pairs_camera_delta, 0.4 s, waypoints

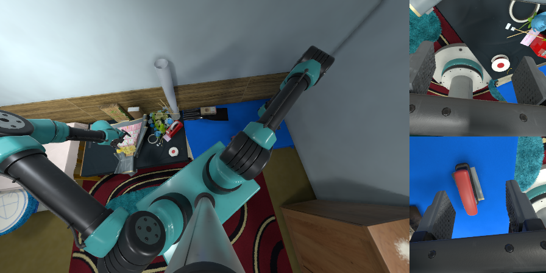R 424 -27 1054, 0 36 93, 21 91 -35, 63. L -552 30 917, 0 36 93, 53 -79 30, 94. Camera 1165, 0 -36 -93

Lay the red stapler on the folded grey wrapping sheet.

done
